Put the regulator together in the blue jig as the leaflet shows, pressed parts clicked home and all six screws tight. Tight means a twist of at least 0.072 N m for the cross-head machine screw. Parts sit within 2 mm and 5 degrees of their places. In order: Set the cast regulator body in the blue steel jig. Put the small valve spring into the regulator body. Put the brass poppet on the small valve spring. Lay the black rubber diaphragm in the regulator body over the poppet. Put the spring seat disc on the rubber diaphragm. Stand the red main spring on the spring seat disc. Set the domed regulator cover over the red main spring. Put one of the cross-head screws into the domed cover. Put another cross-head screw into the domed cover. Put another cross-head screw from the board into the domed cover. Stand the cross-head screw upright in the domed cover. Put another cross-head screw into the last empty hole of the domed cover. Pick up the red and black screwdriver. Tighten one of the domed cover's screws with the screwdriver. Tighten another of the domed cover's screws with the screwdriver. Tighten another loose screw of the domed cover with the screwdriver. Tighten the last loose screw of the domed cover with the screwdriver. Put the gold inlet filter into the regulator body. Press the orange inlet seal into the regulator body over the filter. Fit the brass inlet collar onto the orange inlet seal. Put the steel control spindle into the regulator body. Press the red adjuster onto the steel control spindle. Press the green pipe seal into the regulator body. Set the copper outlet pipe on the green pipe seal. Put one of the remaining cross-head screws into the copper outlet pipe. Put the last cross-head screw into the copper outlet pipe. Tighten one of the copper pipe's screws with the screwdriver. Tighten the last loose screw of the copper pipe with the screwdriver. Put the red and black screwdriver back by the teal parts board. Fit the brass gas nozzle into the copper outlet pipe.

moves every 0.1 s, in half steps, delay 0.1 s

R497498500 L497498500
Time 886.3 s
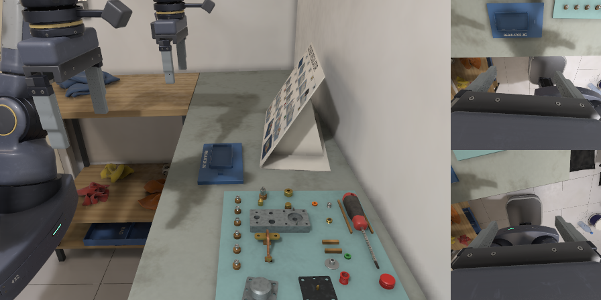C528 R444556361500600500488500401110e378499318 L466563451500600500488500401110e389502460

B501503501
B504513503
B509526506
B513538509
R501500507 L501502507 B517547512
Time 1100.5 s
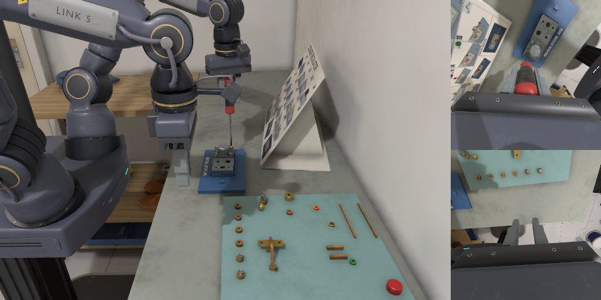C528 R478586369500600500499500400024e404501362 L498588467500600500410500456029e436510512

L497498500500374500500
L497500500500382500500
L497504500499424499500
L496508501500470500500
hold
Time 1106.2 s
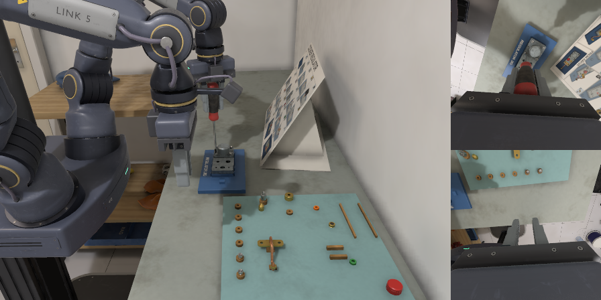C528 R478586369500600500499500400024e404501362 L487588456500600500593500537029e425502496

L497504500500546500500
L497504500500594500500
L496504501500618500500
L496502501500620500500
L496502501500618500500
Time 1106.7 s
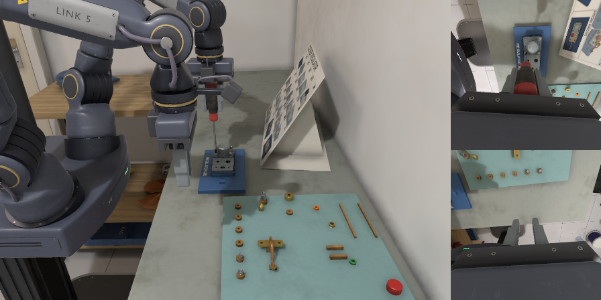C528 R478586369500600500499500400024e404501362 L487589456500600501597500475029e426503498

L497502503499620501500
L497502503499618501500
L497502503499620499500
L497502503499622499500
L497502503500622500500
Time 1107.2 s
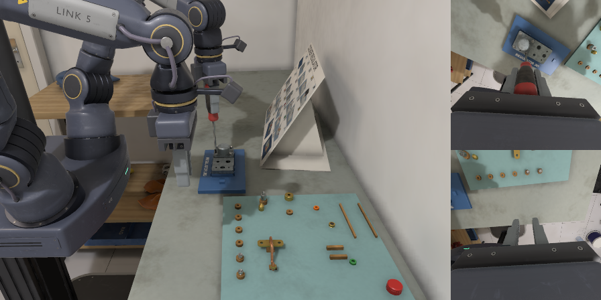C528 R478586369500600500499500400024e404501362 L486589457500600500527500404029e428504503

L500502503500620500500
L500502503500622500500
L500502503500618500500
L500502503500622500500
L500502503500620500500e517516523
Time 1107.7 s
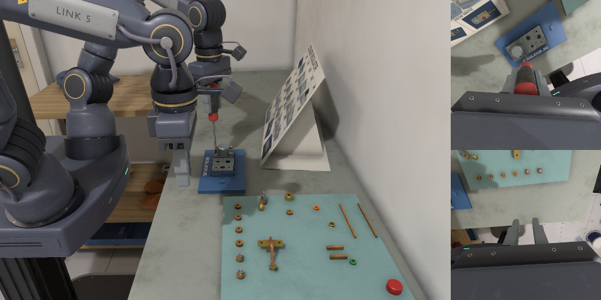C528 R478586369500600500499500400024e404501362 L486589457500600500430500429029e431506507

L501502501500620500500
L501502501500620500500
L500502500499620499500
L500502500499620499500
L500502500499622499500
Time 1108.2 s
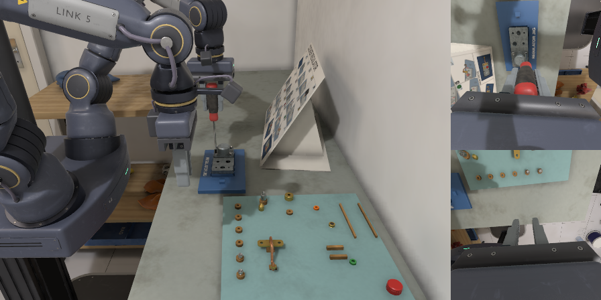C528 R478586369500600500499500400024e404502362 L487589457500600500406500535029e435510513

L500502500500620500500
L499502499500620500500
L499502499500620500500
L499502499500620500500e524524521
L499502499499620501500
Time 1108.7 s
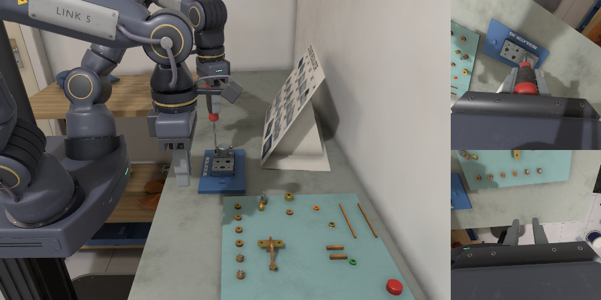C528 R478586369500600500499500400024e404502362 L487589457500600501474499596029e439514516

L499502499499614501500
L499496499497574500500
L497492500499524499500
L497490500499458499500
L499494501500410500500
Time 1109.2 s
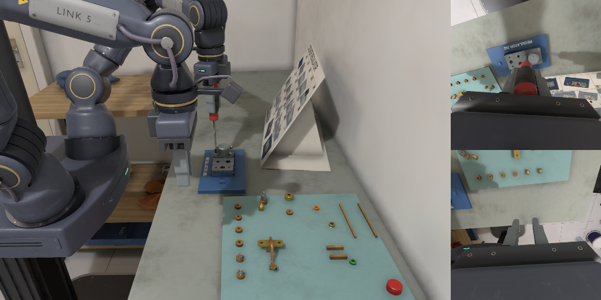C528 R478586369500600500499500400024e404501362 L487588457500600500525500597029e441517519

L499496504500384500500
L499498504500380500500
L497498503500378500500
L496498501500380500500
L496498501500380500500
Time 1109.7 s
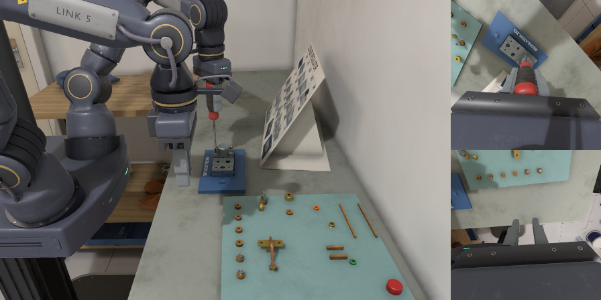C528 R478586369500600500499500400024e404501362 L487588457500600500437500577029e438512515

L496498501500380500500
L496498501500378500500
L496498501500378500500e487490487
L496498501500378500500
L496498501500380500500
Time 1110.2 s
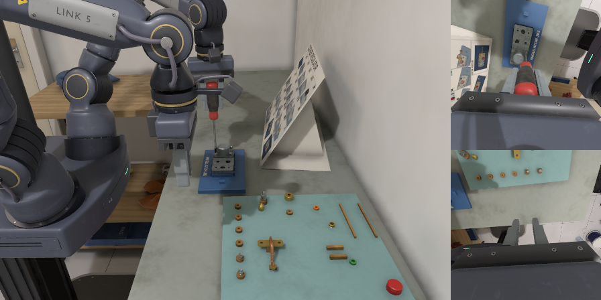C528 R478586369500600500499500400024e404502362 L487588457500600500404500471029e433508510

L497498500500380500500
L496498499500378500500
L496498499500380500500
L496498499499378499500
L499500499499378499500
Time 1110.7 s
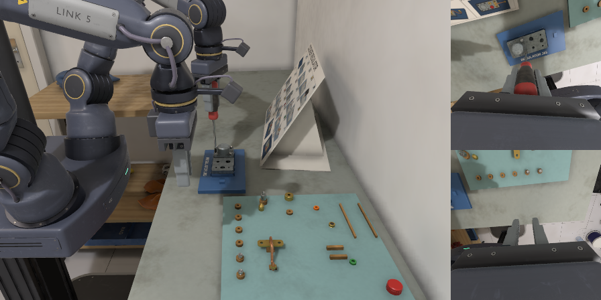C528 R478586369500600500499500400024e404502362 L486588457500600500468500405029e430506507

L499498499500378500500
L499498499500378500500
L499498499500378500500
L499498499500378500500
L500498500500386500500
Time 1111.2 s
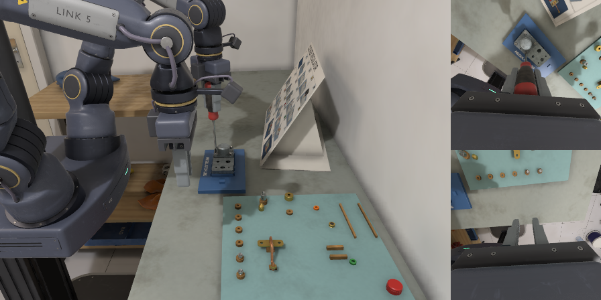C528 R478586369500600500499500400024e404502362 L486588457500600500568500427029e427504502

L500504500499426499500
L499510501499472499500
hold
L497504500500500500500
hold
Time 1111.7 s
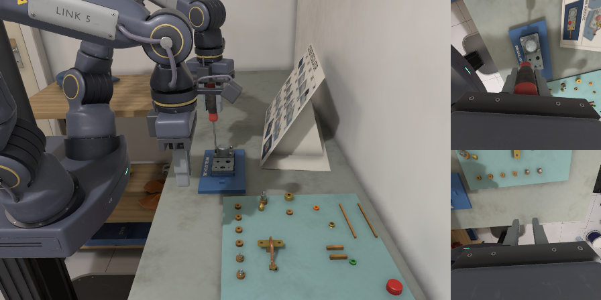C528 R478586369500600500499500400024e404502362 L487589456500600500593500463029e426503499

hold
L497502500500548500500e510504513
L496502501500596500500
L497502503499620501500
L497502503499622501500
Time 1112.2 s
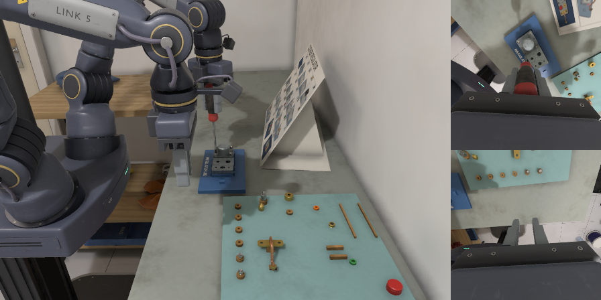C528 R478586369500600500499500400024e404501362 L486589456500600501570500429029e428504501

L497502503500624500500
L497502503499626499500
L500502503500624500500
L500502503500622500500
L500502503500622500500
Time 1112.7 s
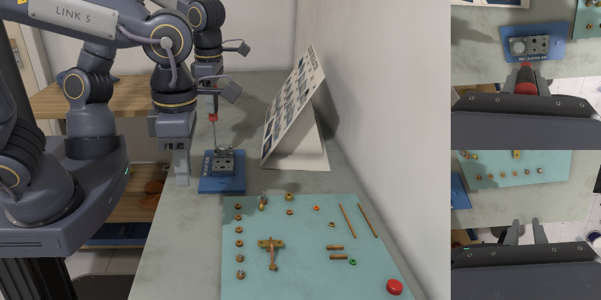C528 R478586369500600500499500400024e404501362 L486589457500600501470501405029e430505506

L500502503499622499500
L500502503500624500500
L500502500500624500500
L500502500500622500500e520518523
L500502500499622499500
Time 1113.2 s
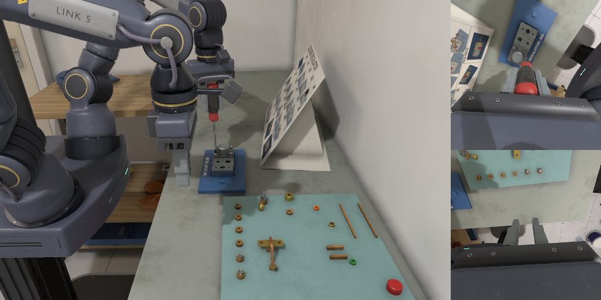C528 R478586369500600500499500400024e404501362 L487589457500600501402500479029e433508510

L501502501497626500500
L500502500500622500500
L500502497500622500500
L500502497500622500500
L500502500497622500500
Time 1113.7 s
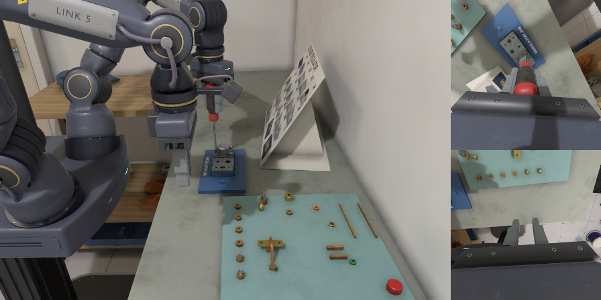C528 R478586369500600500499500400024e404501362 L487589457500600501444499583029e438513515

L499502499497622500500
L499502499499624499500
L497502497500616500500e524526521
L499496499499576501500
L499492501497526500500
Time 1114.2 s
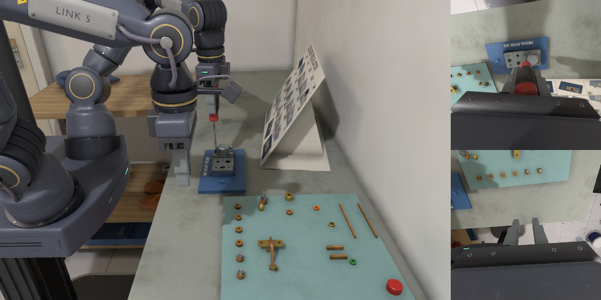C528 R478586369500600500499500400024e404501362 L487589457500600501531499595029e442517519

L499490501499460499500
L497494500499410499500
L499496501500384500500
L497498503500380500500
L497498503500380500500
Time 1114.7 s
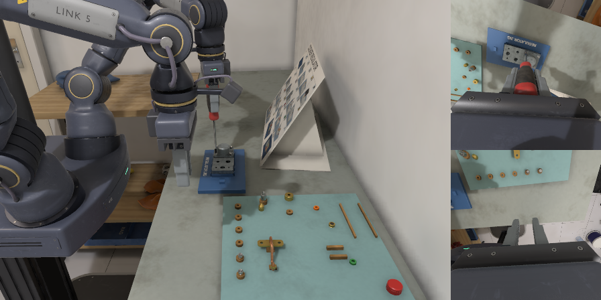C528 R478586369500600500499500400024e404501362 L487588457500600500475500597029e440515518

L497498503500380500500
L497498503500380500500
L496498501500378500500
L496498501500378500500
L496498501500380500500
